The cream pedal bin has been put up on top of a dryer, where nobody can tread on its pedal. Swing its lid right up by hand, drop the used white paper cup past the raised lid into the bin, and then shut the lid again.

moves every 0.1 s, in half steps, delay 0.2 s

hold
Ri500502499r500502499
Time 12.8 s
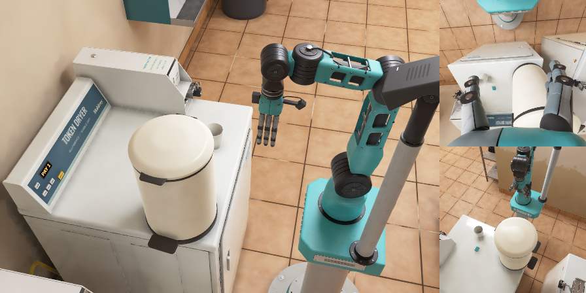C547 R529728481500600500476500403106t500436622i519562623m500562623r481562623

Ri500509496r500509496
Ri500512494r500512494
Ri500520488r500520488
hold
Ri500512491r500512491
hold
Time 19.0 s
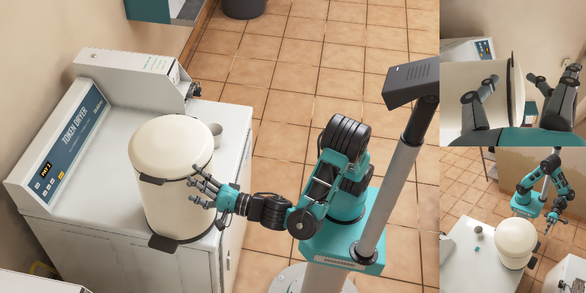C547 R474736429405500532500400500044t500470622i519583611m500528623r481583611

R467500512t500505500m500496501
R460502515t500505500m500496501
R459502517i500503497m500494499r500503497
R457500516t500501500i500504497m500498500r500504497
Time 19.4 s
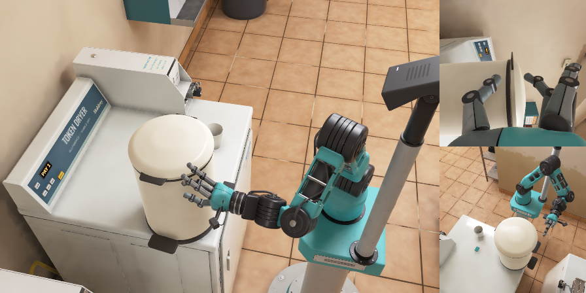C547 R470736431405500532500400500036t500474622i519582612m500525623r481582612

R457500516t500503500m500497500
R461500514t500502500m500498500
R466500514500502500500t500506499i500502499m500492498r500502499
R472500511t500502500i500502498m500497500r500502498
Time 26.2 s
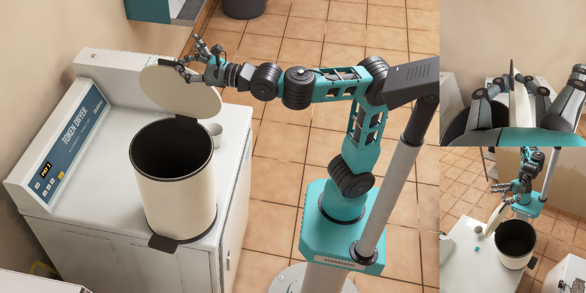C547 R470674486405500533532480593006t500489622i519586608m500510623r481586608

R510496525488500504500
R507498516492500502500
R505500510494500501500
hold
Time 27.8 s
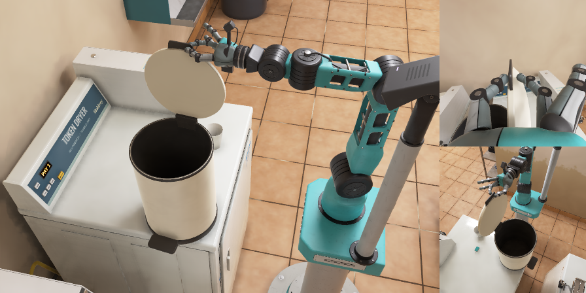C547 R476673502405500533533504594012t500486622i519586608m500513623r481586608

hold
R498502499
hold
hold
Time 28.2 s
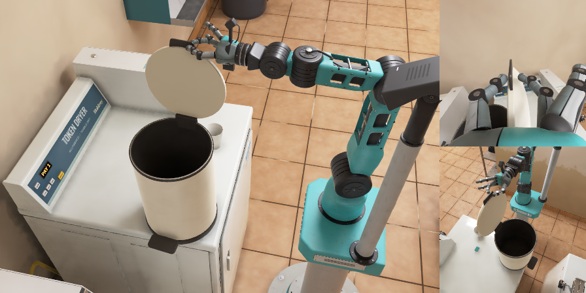C547 R476673504405500533533507594016t500484622i519586608m500515623r481586608

hold
R501500506497500501500
R504502509494500501500
R505502510
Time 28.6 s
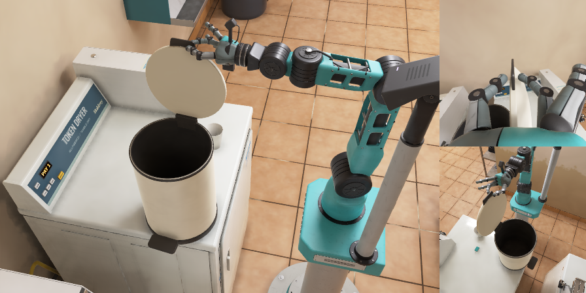C547 R476673504405500533533507594016t500484622i519586608m500515623r481586608

R504502509496500502500
R502500508
R501500506497500501500
hold
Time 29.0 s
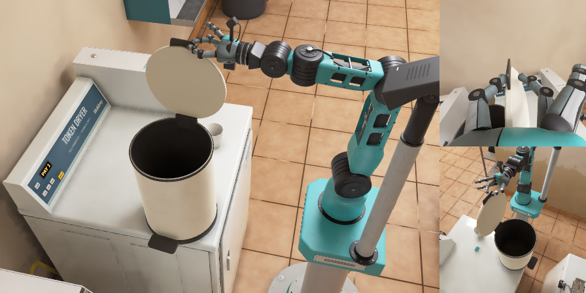C547 R477674506405500532532510594017t500483622i519586608m500515623r481586608

Rt500503500
Rt500503499
Rt500504499
Rt500502499
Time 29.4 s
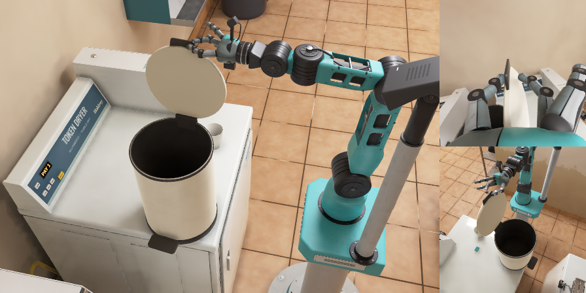C547 R477674506405500532532511594018t500482622i519586608m500515623r481586608

Rt500495502i500497503m500507502r500497503
Rt500479504i500489508m500522504r500490508
Rt500463503i500481513m500534503r500481513
Rt500462499i500479512m500541498r500480512
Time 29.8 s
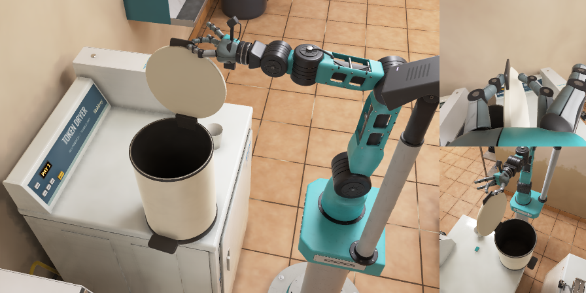C547 R477674506405500532532511594020t500481622i519586608m500516624r481586608

Rt500468495i500485508r500484508
Rt500481495m500518496
hold
Rm500503499
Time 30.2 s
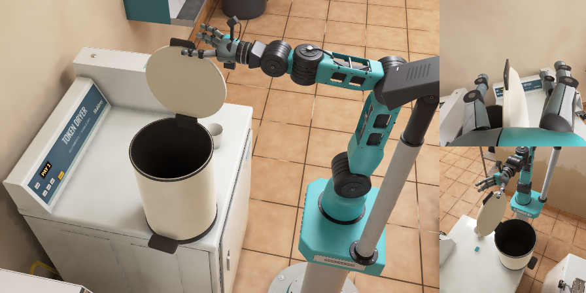C547 R477674506405500533532511594094t500446625i519566621m500555626r481567621

hold
R504500500
R510500499
R517500496
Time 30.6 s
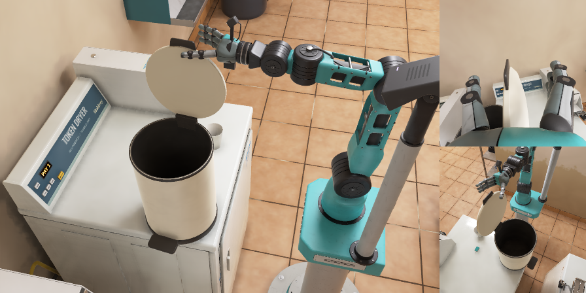C547 R477674506405500532532511594106t500437622i519563623m500562624r481563623

R523500493
R534502491500502500500
R541504488
R552506488501502498500
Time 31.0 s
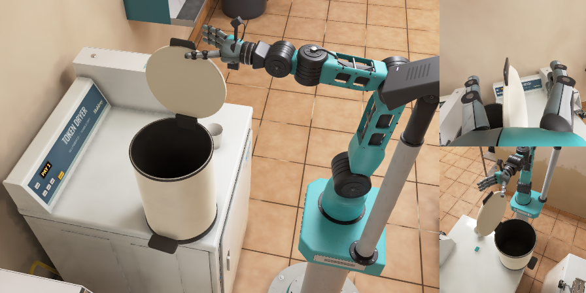C547 R481674506405500532532511594106t500436622i519563623m500563623r481563623

R561510493502504497500
R571518499500506496500
R574528506498508492500
R573540512497510486500
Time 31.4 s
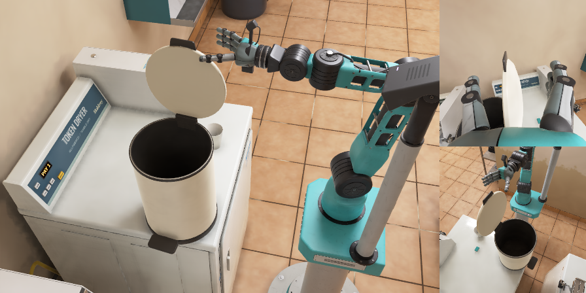C547 R491675504406501535534510593106t500436622i519563623m500563623r481563623

R564552518497512482500
R552562525498512480500
R546568528497512479500
R537574532495510478500
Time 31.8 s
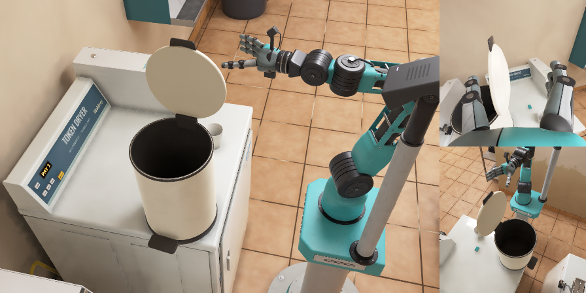C547 R506684506409509541541508591106t500436622i519563623m500563623r481563623

R528576534492510479500
R521578534492508479500
R518580532492506479500
R512580531491504480500
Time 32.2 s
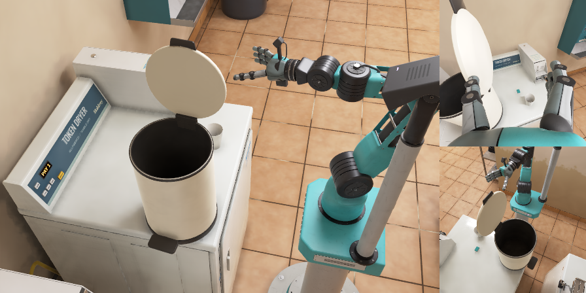C547 R514699513415524547549504587106t500436622i519563623m500563623r481563623

R508580529491502480500
R505580529493502481500
R500580531493500481500
R493582531490500482500
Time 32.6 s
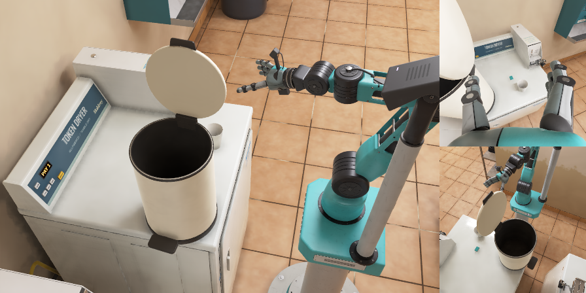C547 R517717520421539548553502585106t500436622i519563623m500563623r481563623

R489584529491500485500
R489584526491500485500
R487582525491500485500
R484582526492500486500
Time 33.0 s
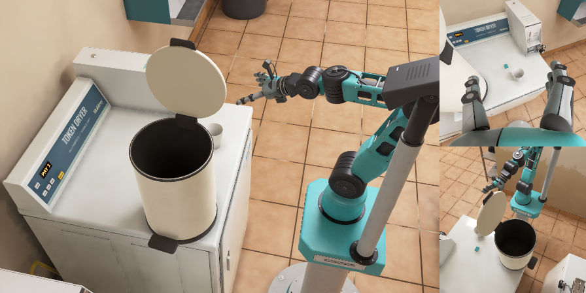C547 R516734526427551545553500585106t500436622i519563623m500563623r481563623

R481582526493500489500
R478584524493500489500
R475584525493500489500
R474584524495500490500
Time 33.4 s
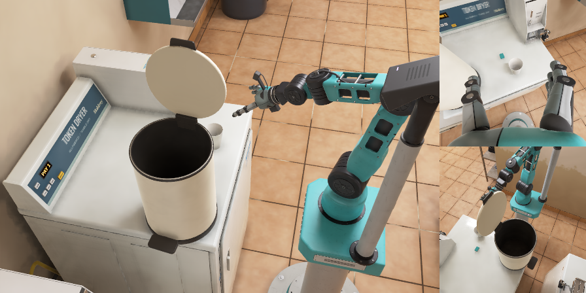C547 R513752531433561542553500585106t500436622i519563623m500563623r481563623

R472584523495500492500
R469582523495500492500
R466578524496500495500
R464574525498500496500
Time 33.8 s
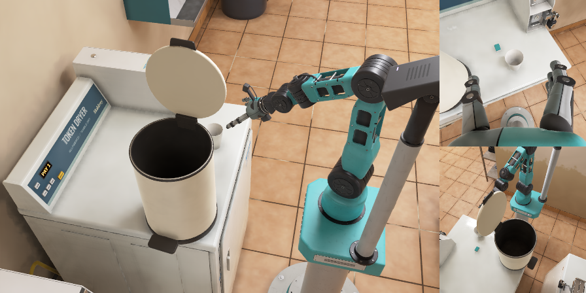C547 R508770536438568539553500585106t500436622i519563623m500563623r481563623

R464570525
R465568523
R463564522
R465556518500500500500
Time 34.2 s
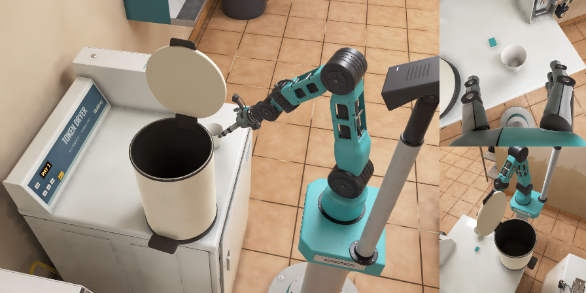C547 R500786541440571537553500585106t500436622i519563623m500563623r481563623

R468550518
R472542518
R474536519
R477530514
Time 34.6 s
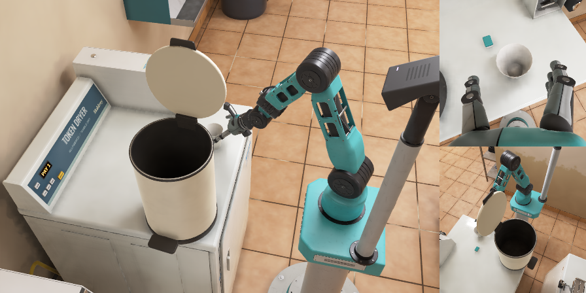C547 R493799545440571537553500585106t500436622i519563623m500563623r481563623

R479526511
R485520509
R489516507
R492512505
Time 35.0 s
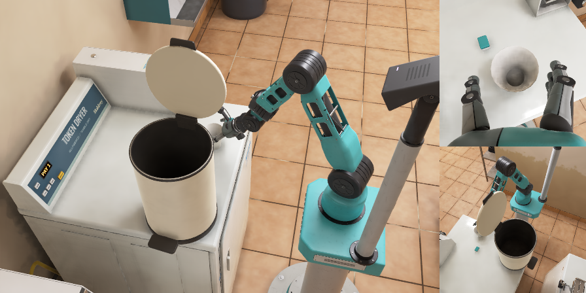C547 R488806549440571537553500585106t500436622i519563623m500563623r481563623

R495506504
R498502503
hold
hold
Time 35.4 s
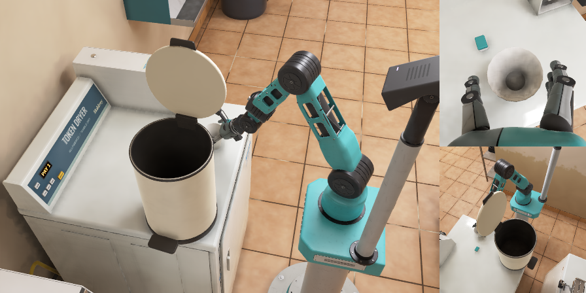C547 R486808550440571537553500585106t500436622i519563623m500563623r481563623

hold
R501500503t500503500i500496501m500497500r500495501
R502502504t500507500i500493501m500493500r500492501
R504502505t500510499i500490500m500490499r500489500
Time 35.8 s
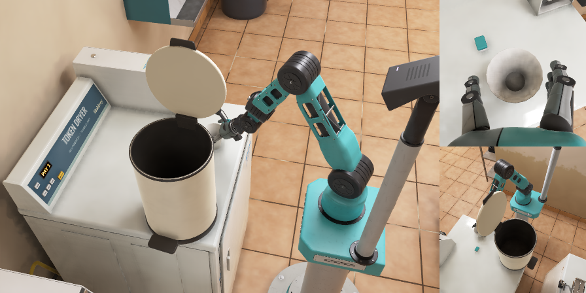C547 R486808550440571537553500585106t500436622i519563623m500563623r481563623

R502502504t500510499i500489499m500490499r500489499
Rt500509499i500490499m500491499r500495499
Rt500507500i500497500m500496500r500497500
Rt500500499i500497500m500495500r500496500
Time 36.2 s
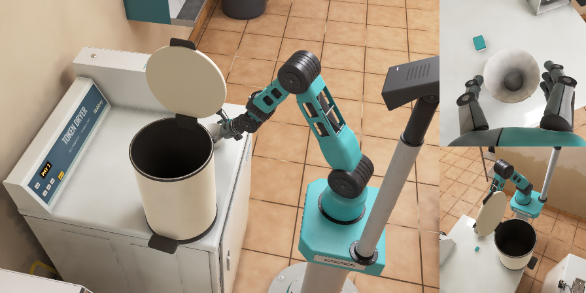C547 R486809551440571537553500585092t500445622i519553624m500552623r481551623

Rt500499500i500495500m500494500r500494500
Rt500501500i500495500
Rt500504500i500495500m500494500r500494500
Rt500505500i500495500m500494500r500494500
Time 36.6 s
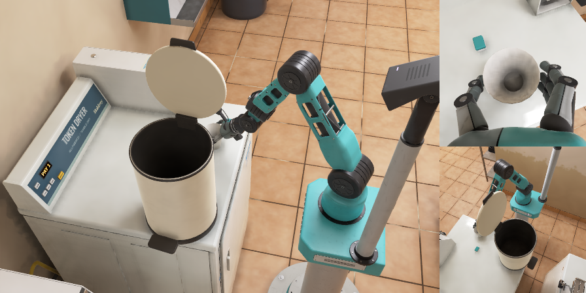C547 R486809551440571537553500585082t500449622i519547623m500546623r481546623

Rt500505500i500495500m500494500r500494500
Rt500505500i500495500m500494500r500494500
Rt500505500i500495500m500495500r500494500
Rt500505500i500495500m500495500r500495500
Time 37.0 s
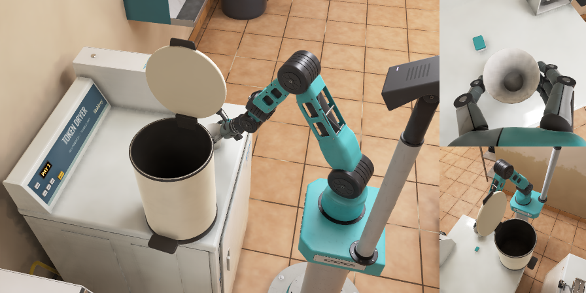C547 R486809551440571537553500585072t500452622i519541623m500539623r481540623

Rt500505500i500495500m500495500r500495500
Rt500505500i500495500m500495500r500495500
Rt500505500i500495500m500495500r500495500
Rt500501500i500495500m500500501r500495500
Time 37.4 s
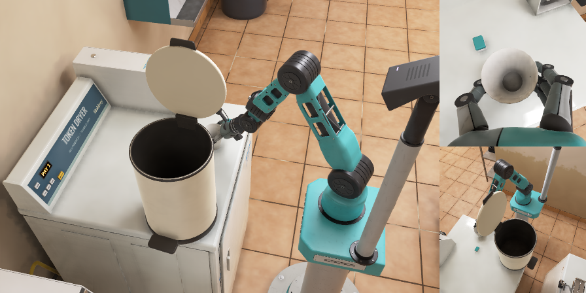C547 R486809551440571537553500585062t500457622i519536623m500534623r481534623

Ri500501500r500495500
Ri500501500r500495500
Rr500495500
Rt500504500i500498500m500499499r500499500
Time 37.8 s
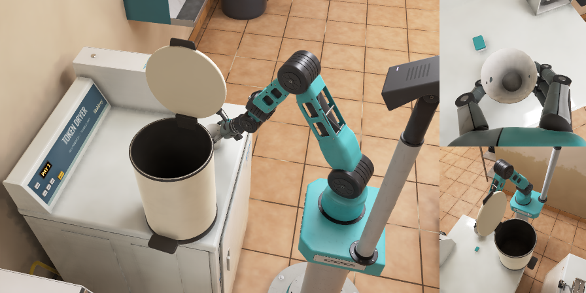C547 R486809551440571537553500585060t500458622i519533623m500533624r481529623

Rt500508500i500496500m500497499r500498500
R502496501
R502492501t500508500m500497500
R501486503i500496500r500497500
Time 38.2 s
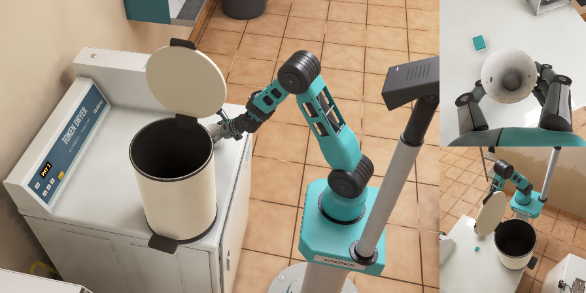C547 R486809551440571537553500585058t500459622i519534623m500532623r481528623

R499478502t500506500m500496500
R500470500r500496499
R501464498
R507458497
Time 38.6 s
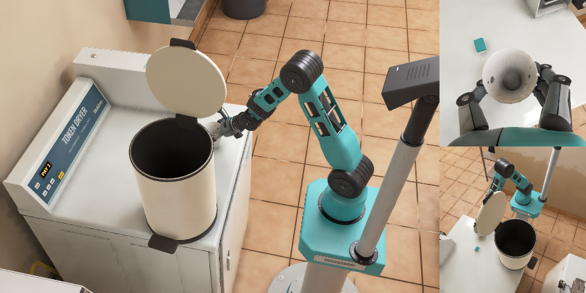C547 R486806551440571537553500585056t500461622i519533623m500532623r481528623

R510450495
R512442491
R516436489
R522430488t500507500i500496500
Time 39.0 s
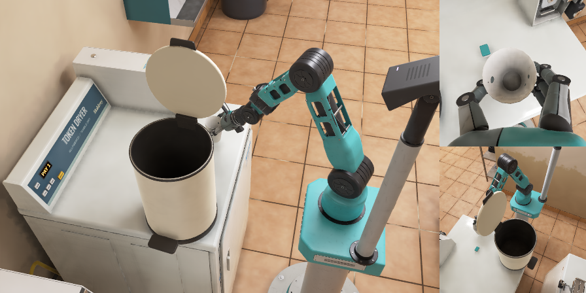C547 R488797551440571537553500585055t500461622i519532623m500531623r481526623

R526426488
R529422487
R531422484500502500500
R533422481
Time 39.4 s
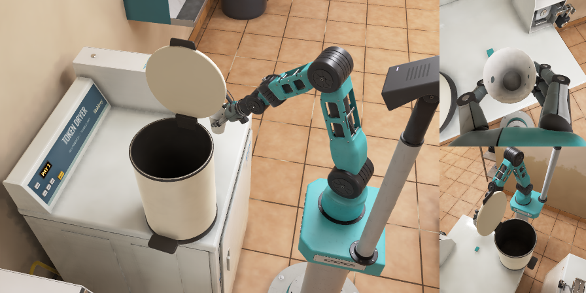C547 R492782548440571537553500585054t500462622i519532624m500531623r481526623

R533424478
R535426477
R535428477i500496499m500496499r500497499
R536428473
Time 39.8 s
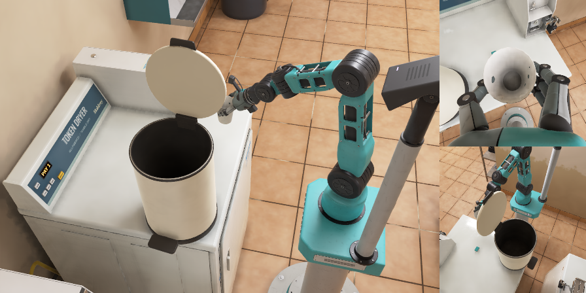C547 R499766544440570538554500584054t500462622i519532624m500531623r481526623

R535430470
R537430467498498499500
R537430464
R537428459500496500500
